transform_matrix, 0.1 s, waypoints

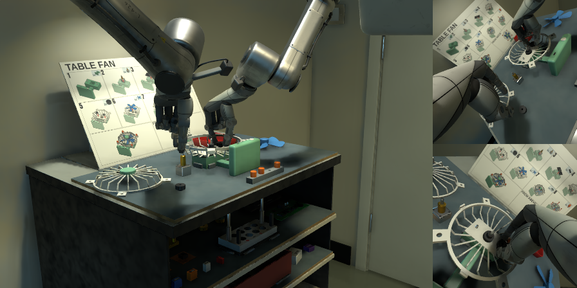R 632 -62 61, 1 -1 -100, 97 23 0, 7, tips 16 33 134, 17 64 135, 7 47 73, -11 44 65. L 520 145 112, 0 0 -100, -94 35 0, 17, tips 15 -27 134, 16 -74 136, 7 -47 80, -11 -43 71. Camera -245 675 346, 75 -62 -25, -64 -77 -2
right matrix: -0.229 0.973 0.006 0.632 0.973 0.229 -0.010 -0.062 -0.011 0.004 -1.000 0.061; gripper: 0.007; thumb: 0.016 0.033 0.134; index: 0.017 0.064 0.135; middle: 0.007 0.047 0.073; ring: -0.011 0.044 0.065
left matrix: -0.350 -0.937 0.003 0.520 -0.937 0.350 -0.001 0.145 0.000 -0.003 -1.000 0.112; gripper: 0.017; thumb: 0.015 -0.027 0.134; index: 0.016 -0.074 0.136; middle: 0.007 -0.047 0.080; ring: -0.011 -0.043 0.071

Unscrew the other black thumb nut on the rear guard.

right matrix: -0.693 0.721 -0.001 0.632 0.721 0.693 0.003 -0.063 0.003 0.001 -1.000 0.062; gripper: 0.000; thumb: 0.018 0.053 0.128; index: 0.020 0.047 0.129; middle: 0.007 0.047 0.068; ring: -0.011 0.045 0.061
left matrix: -0.342 -0.940 0.000 0.520 -0.940 0.342 -0.008 0.145 0.008 -0.003 -1.000 0.112; gripper: 0.018; thumb: 0.014 -0.027 0.134; index: 0.017 -0.074 0.136; ring: -0.011 -0.045 0.069
